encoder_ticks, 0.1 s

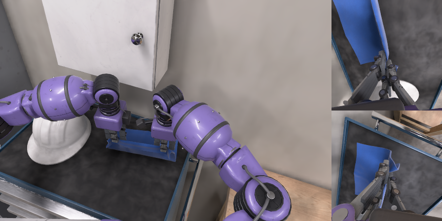R joints 119 59 -71 92 -87 92 -39, 648 -73 1065, 14 2 -99, -98 -17 -14, 2. L joints 109 60 -57 99 88 -102 -17, 618 104 1065, 13 2 -99, -98 -17 -13, 0. Torso joints 406. Camera 112 -208 1740, 72 19 -67, 33 -94 8
3405,2716,1241,3094,1061,3093,1600,2,3294,2735,1400,3176,3046,885,1850,0,406

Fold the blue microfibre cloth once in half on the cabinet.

3415,2730,1249,3121,1075,3108,1618,6,3315,2752,1394,3207,3067,881,1874,0,405
